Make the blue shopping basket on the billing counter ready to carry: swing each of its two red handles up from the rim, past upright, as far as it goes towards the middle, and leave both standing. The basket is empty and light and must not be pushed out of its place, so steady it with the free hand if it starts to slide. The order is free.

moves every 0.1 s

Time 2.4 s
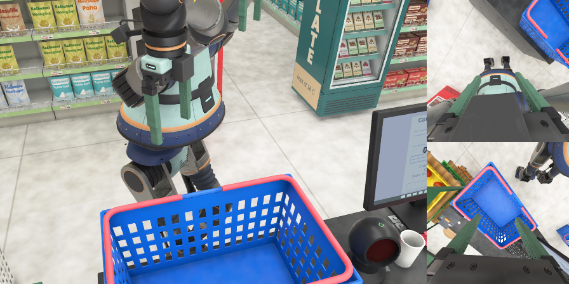C537 R486594390501600499548501588080e501569452 L527583493500600500453500412080e541557553

R500500500500500500496
R502501500500498500500
R504504500499496499496e500498505
R508507500499493499500e500495510
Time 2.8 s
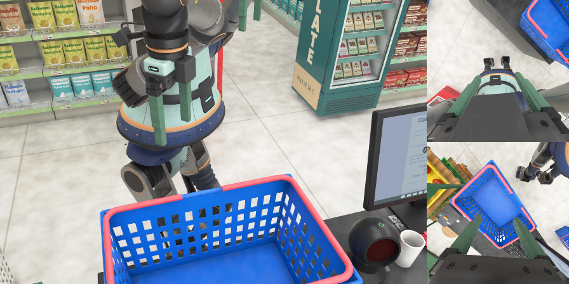C537 R487596390502600498545501589072e501568453 L527583493500600500453500412080e541557553

R511508500498490499496e499494512
R515510500497487498500e499494515
R518513500497484497497e499494516
R520514500497483498500e501496515
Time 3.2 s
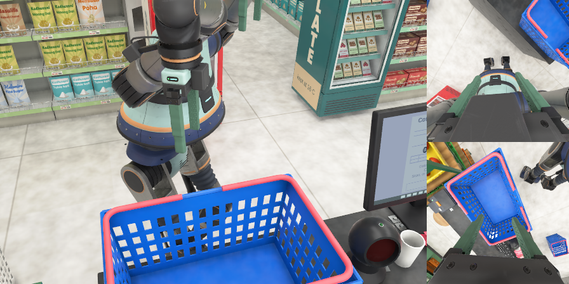C537 R494600390506600495525503597065e501566459 L526583493500600500453500412080e541557552

R521515501496482498496
R521515501496482497500
R520515501497482497496
R520515501497482497500
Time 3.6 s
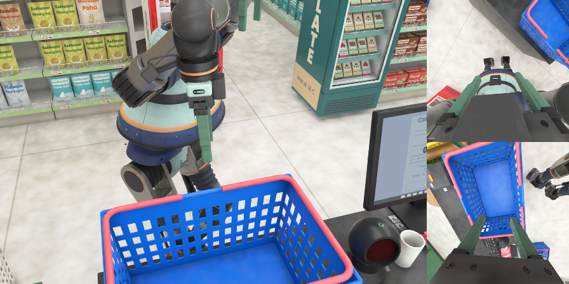C537 R503607391511599492498508600057e503566464 L526583493500600500453500412080e541557553

R520515500496482497496
R520515500496482497500
R521515501497482497496
R521515501497483498500e501500505
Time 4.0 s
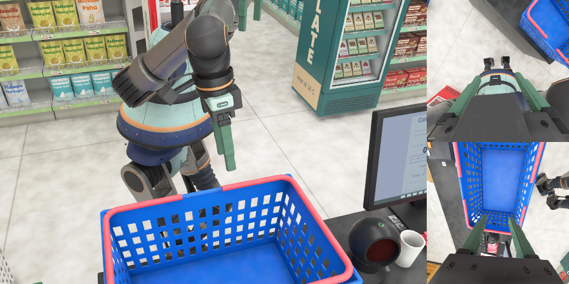C537 R512614391518598491472513595049e505568467 L527583493500600500453500412080e541557553

R520515501496483498497
R520515501496482497500
R520515502497482497496
R520515501497482497500
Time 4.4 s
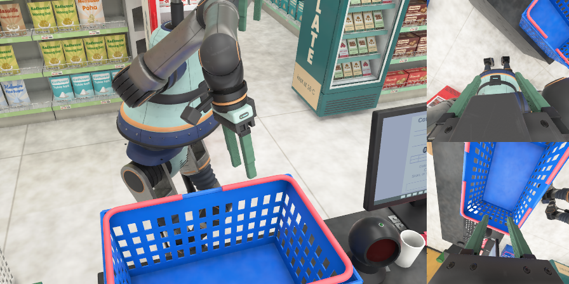C537 R521620392524597492448520583042e506568468 L527583493500600500453500412080e541557553

R520515501497482497500
R520514500497483497500
R520514500496482497500
R520515500496482497500
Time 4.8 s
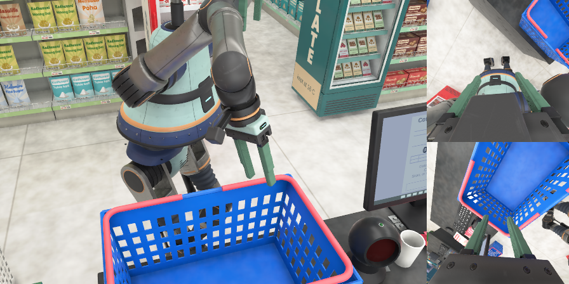C537 R530627392530595494429526565042e507570468 L527583493500600500453500412080e541557553

R520516501497482497497
R520515501497482497500
R520515501496483497500
R520516502496482497500e501502494
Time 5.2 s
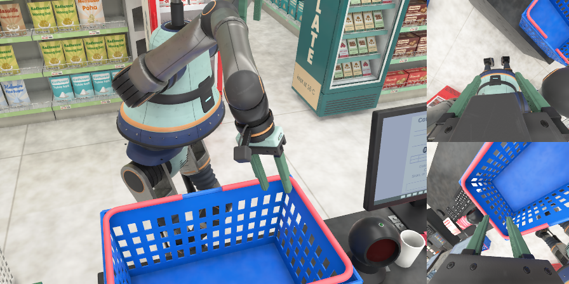C537 R538634393535594498415532543039e508571465 L526583493500600500453500412080e541557553

R520516502497482497500e500502493
R519515502497483497500
R519515502496483497500
R520514502496482497500
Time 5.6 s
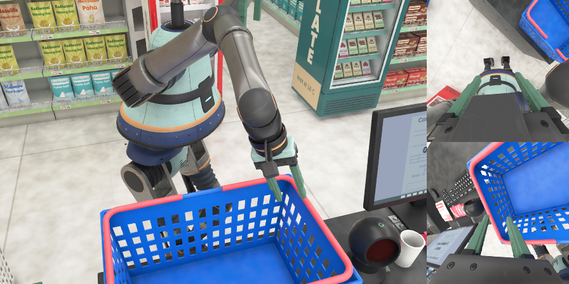C537 R547640394538592503409537517039e509573462 L527583493500600500453500412080e541557553

R520515502497482497500
R519514501497482498500
R518514501496482498500
R517513501497484497500
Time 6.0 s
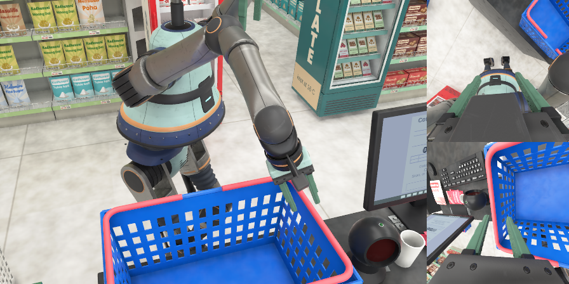C537 R555647395539591510409540490039e510577457 L527583493500600500453500412080e541557553

R514511501498487497500
R511509500498490498500
R508507500498492499500
R506504500499495499500
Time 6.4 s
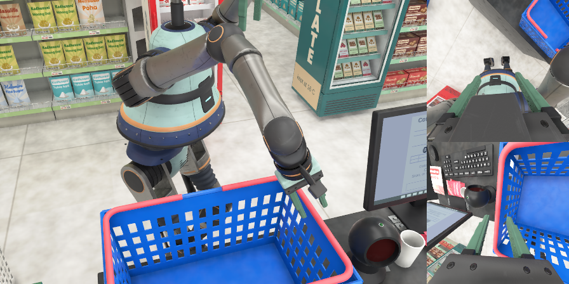C537 R559650395540591513413542476039e511580453 L527583493500600500453500412080e541557553

R502502500
hold
hold
R501500500
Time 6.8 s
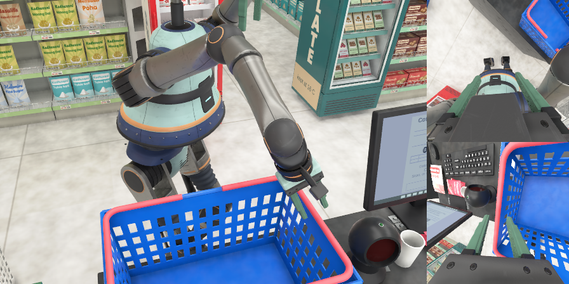C537 R560651395540590513413543475039e511581453 L526583493500600500453500412080e541557553

R502502500
R503506501500500500495
R505510501
R506512501
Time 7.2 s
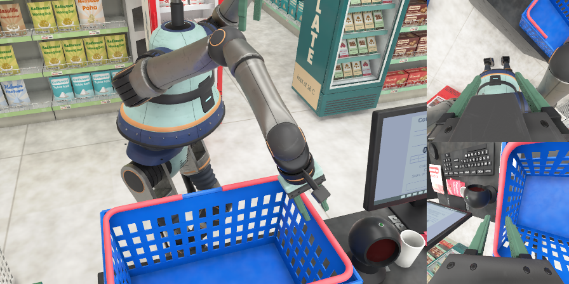C537 R561654395540590513413543475034e512582452 L526583493500600500453500412080e541557553

R506512501
R506512502
R505510501
R504507501500500500497
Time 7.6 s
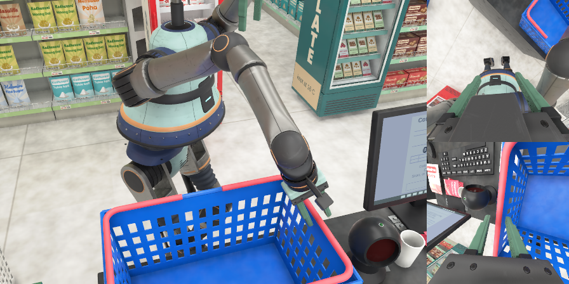C537 R564658396540590513413543475034e514585452 L527583493500600500453500412080e541557553

R502503500
hold
R500500500
hold
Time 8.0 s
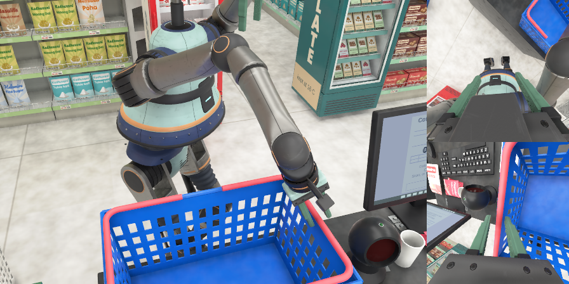C537 R564659396541590514413543475031e514585452 L526583493500600500453500412080e541557553

hold
hold
R499500500500500500497
R498501499500500500496
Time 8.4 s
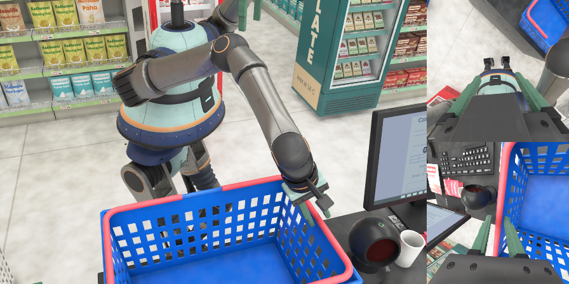C537 R564659396540590514413543475027e514585452 L527583493500600500453500412080e541557553

R498500499500500500497
R499500499
R500500500500500500497
hold
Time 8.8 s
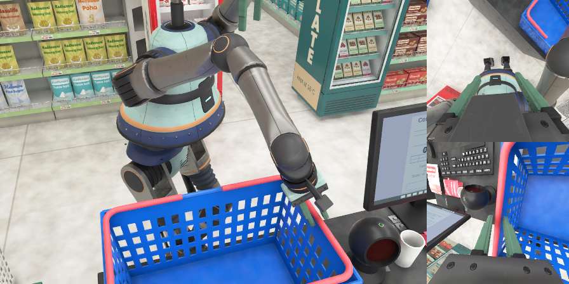C537 R563659395540590514413543475022e514585452 L527583493500600500453500412080e541557553

R500500500500500500497
hold
R500500500500500500497
hold
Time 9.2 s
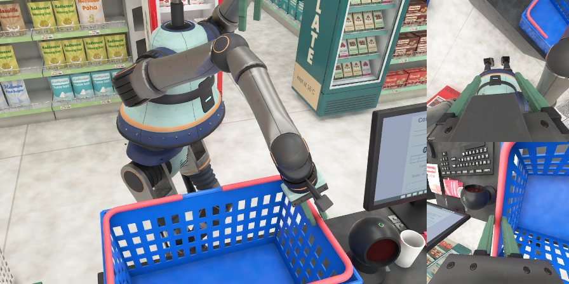C537 R563659395540590514413543475016e514585452 L526583493500600500453500412080e541557553

R500500500500500500497
hold
R501500500500500500497
hold
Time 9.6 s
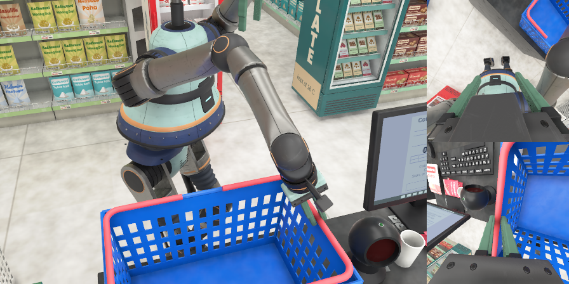C537 R563659395540590514413543475014e514585452 L526583493500600500453500412080e541557553

hold
hold
hold
R500498499
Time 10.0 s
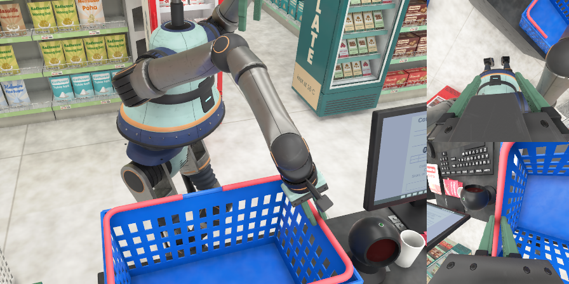C537 R563659395540590514413543475014e514585452 L526583493500600500453500412080e541557553

R500495499
R500492499
R499490498499500500496
R498487498499500500508
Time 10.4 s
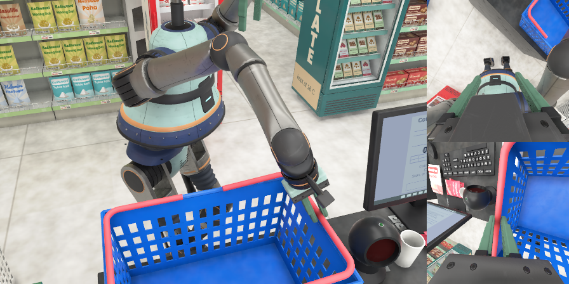C537 R563655395541590513413543475014e513584452 L527583493500600500453500412080e541557553

R497484499
R497483499
R497482499
R496482499e494491499
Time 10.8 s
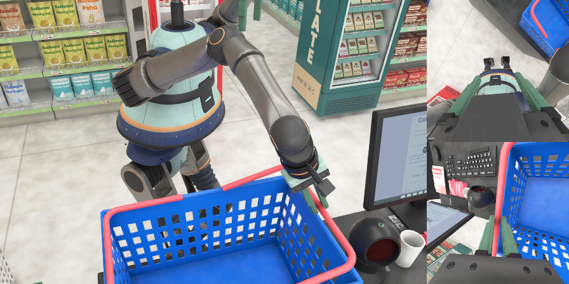C537 R562648395540591513413542475014e512581452 L526583493500600500453500412080e541557553

R496483499
R495484499
R494484499
R494484499
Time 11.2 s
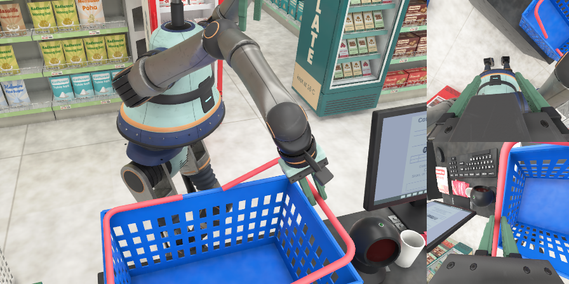C537 R560641394541590513413543475014e509578453 L527583493500600500453500412080e541557553

R494486499
R496490499
R497494499
R499497499
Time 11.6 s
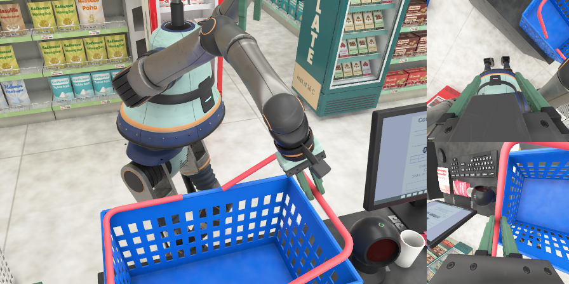C537 R558637393540590513413543475014e508576453 L526583493500600500453500412080e541557553

hold
hold
R500500500
R500499500
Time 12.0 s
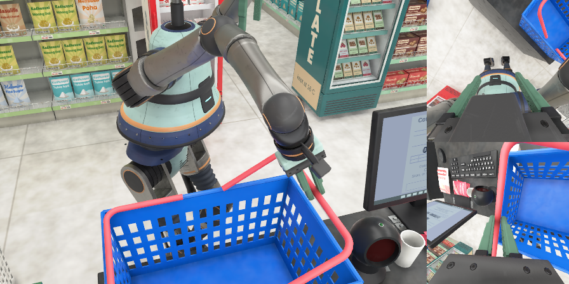C537 R558637393540591513413542475014e508576453 L526583493500600500453500412080e541557553

R499497499
R497494499
R494491499
R492488498
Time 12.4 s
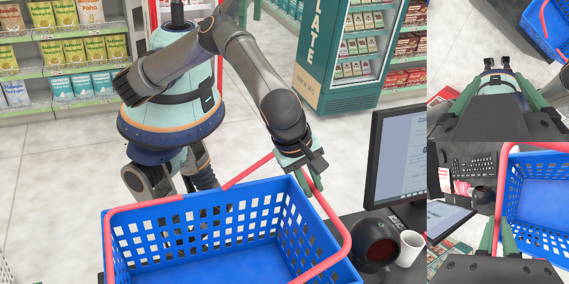C537 R556634393541590513413543475014e507575453 L527583493500600500453500412080e541557553

R489486497500500501500
R487484497499500503500
R485484496499500505500
R484484495499500505500
